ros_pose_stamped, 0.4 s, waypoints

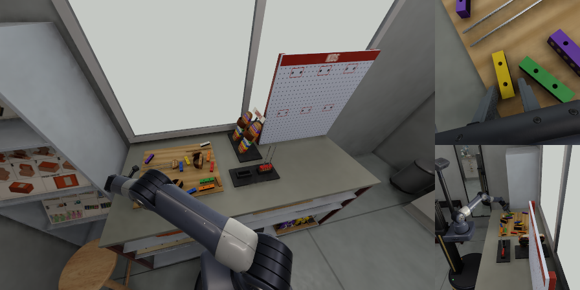R 568 478 27, 49 -13 -86, -26 -97 0, 36. Base. Head -12 43. Camera 22 139 781, 72 -15 -68, -20 -98 0
pose: {position: {x: 0.5678, y: 0.4780, z: 0.0269}, orientation: {x: 0.957, y: -0.126, z: 0.260, w: 0.033}}
gripper: {position: 0.0363}
base: {forward: 0.0000, left: 0.0000, turn_left: 0.000}
head: {pan: -0.205, tilt: 0.749}

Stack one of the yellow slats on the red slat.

pose: {position: {x: 0.5675, y: 0.4785, z: 0.0266}, orientation: {x: 0.957, y: -0.126, z: 0.260, w: 0.033}}
gripper: {position: 0.0111}
